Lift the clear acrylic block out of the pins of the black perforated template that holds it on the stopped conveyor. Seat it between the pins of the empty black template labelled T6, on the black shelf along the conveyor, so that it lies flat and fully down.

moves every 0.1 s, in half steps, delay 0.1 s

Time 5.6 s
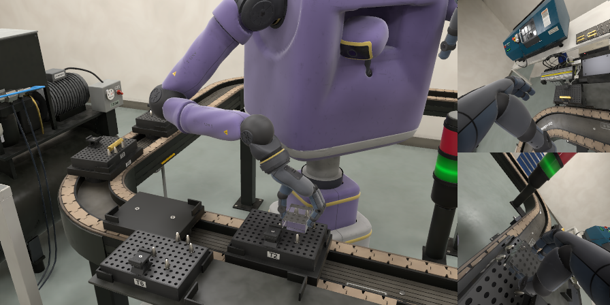C525 R533624436494598483592499461044t517510606i526570607m507570607e459582499 L596540418502600502463499593083t517511604i526408607m507408607e644535474

R500464503
R500478503
R500488500
hold
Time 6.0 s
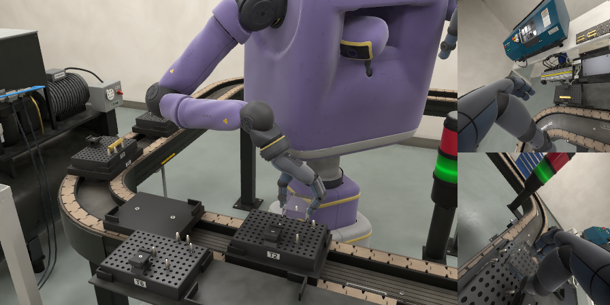C525 R533618436494598483592499461044t517510606i526569607m507569607e458580497 L596540418502600502463499593083t517511604i526408607m507408607e644535474

R500496503
hold
hold
R498496501
R483496498
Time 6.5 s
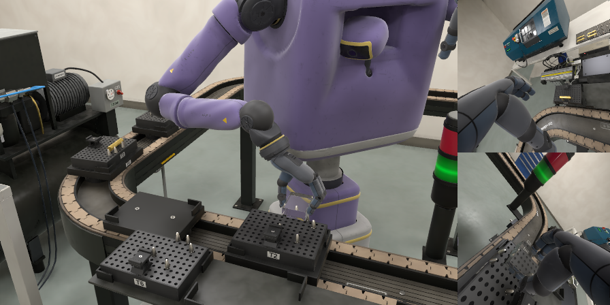C525 R533618436494598483592499461044t517510606i526569607m507569607e457579497 L596540418502600502463499593083t517511604i526408607m507408607e644535474

R461496493500502500500
R439498487
R422498483e457448511
R410496477e459442510
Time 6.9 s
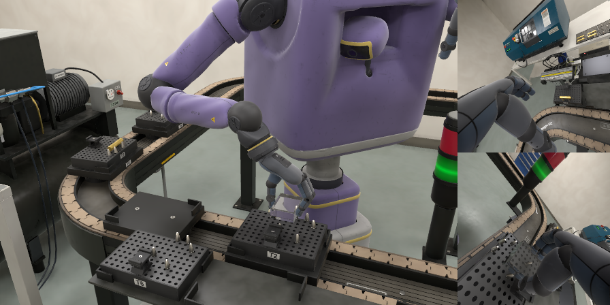C525 R524618434494598483592499460044t517510606i526569607m507569607e452573498 L596540418502600502463499593083t517511604i526408607m507408607e644535474

R405494473500500500500e462440510
R406492475e471448508
R406492475500500500500e479462509
R406494475
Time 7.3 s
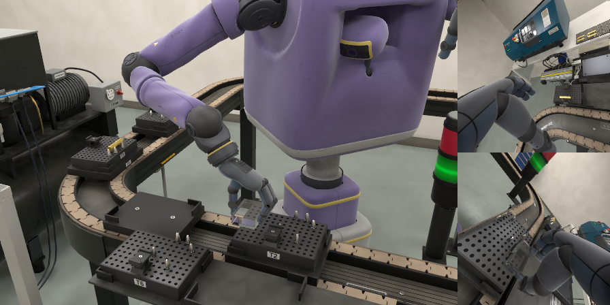C525 R504617428494598483592499461044t517510606i526569607m507569607e444561501 L596540418502600502463499593083t517511604i526408607m507408607e644535474

R406496475
R408498474502500499500
R410500474
R419506478
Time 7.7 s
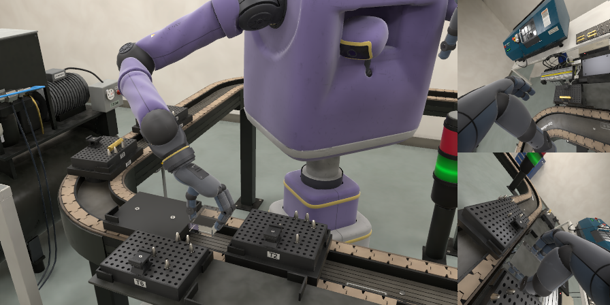C525 R483617422495599484592498460044t517510606i526569607m507569607e442557502 L596540418502600502463499593083t517511604i526408607m507408607e644535474

R435516485
R459522494
R483522498
R496514501
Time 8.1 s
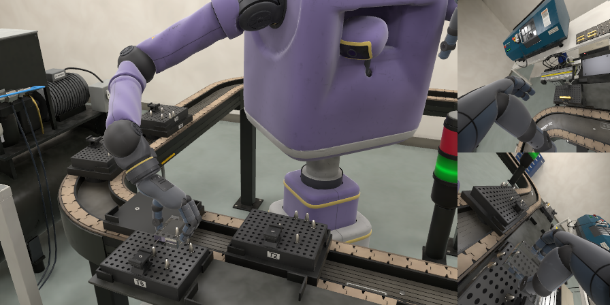C525 R468621418496599484592498461044t517510606i526569607m507569607e443559501 L596540418502600502463499593083t517511604i526408607m507408607e644535474

hold
R502498503
hold
hold
hold
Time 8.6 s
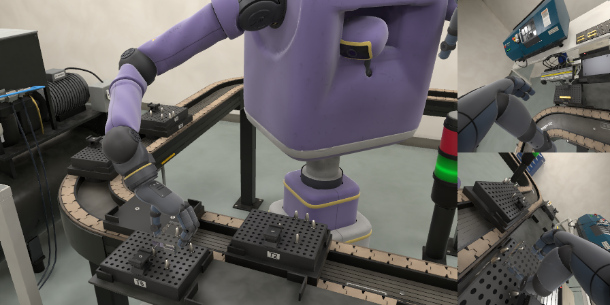C525 R468623418495599484592498461044t517510606i526569607m507569607e443560500 L596540418502600502463499593083t517511604i526408607m507408607e644535474

R498504504501502502500
R495512507
R497518505
R498520504
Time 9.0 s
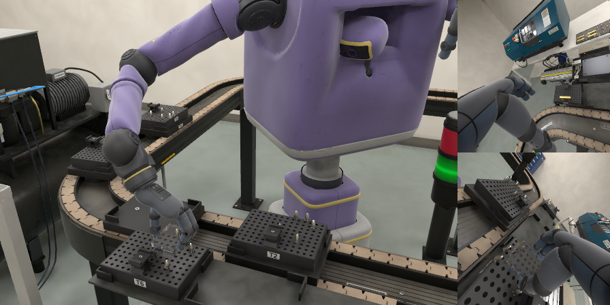C525 R467626419495599485592499460044t517510606i526569607m507569607e443560500 L596540418502600502463499593083t517511604i526408607m507408607e644535474

R500518503498500501500
R501516504
R501512504
R500506503
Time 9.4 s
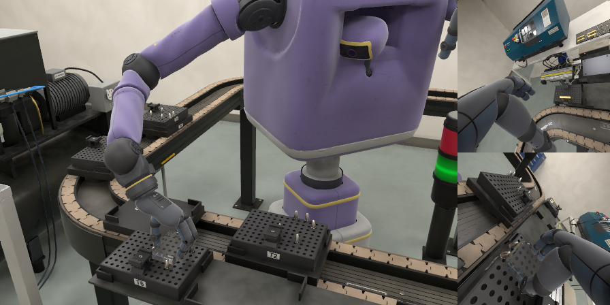C525 R467630419494599484592499460044t517510606i526569607m507569607e445563500 L596540418502600502463499593083t517511604i526408607m507408607e644535474

R500502503
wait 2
Rt501516498i500490498m500495499
Rt500499500i500499500m500499500
Rt500498500i500502500m500502500
Rt500496500i500504500m500504500
